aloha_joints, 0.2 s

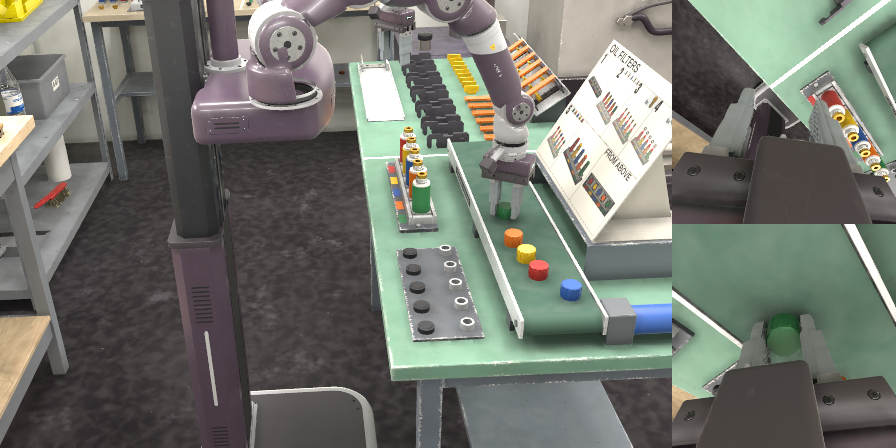R joints -11 55 37 61 0 27 -48, 492 -105 934, -1 0 -100, 86 -51 -1, 33. L joints 40 24 20 113 0 23 0, 321 409 1111, 1 1 -100, 64 -77 0, 57. Torso joints 911. Base. Camera 112 -1519 1683, 2 88 -47, 100 -4 -4
[0.702, 0.414, 0.351, 1.971, -0.004, 0.395, -0.003, 0.60, -0.189, 0.964, 0.645, 1.070, 0.004, 0.470, -0.845, 0.35, 0.911, 0.000, 0.000, 0.000]

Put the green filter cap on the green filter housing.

[0.702, 0.413, 0.351, 1.972, -0.004, 0.394, -0.004, 0.60, -0.189, 0.885, 0.650, 1.121, 0.003, 0.492, -0.845, 0.00, 0.911, 0.000, 0.000, 0.000]
